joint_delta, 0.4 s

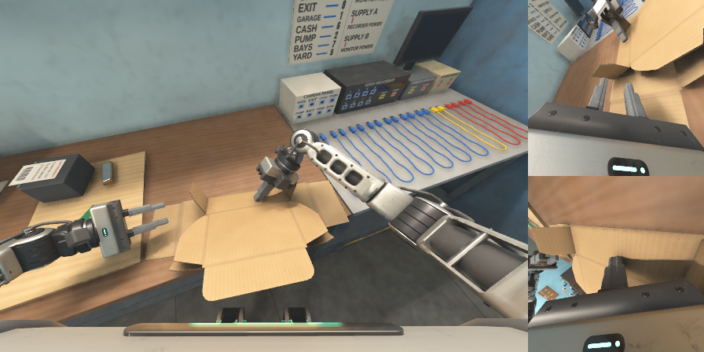R joints 41 17 -52 80 -99 85 29, 397 16 34, -32 58 -75, 14 -75 -64, 0. L joints -49 72 7 113 -16 35 -171, 320 260 79, 50 -81 -32, -68 -14 -72, 31. Torso joints 450. Base. Head 0 52. Camera 114 0 497, 62 0 -79, 0 -100 0

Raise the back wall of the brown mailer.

R512501501511501509517500 L503501498499500500501500 B500500500
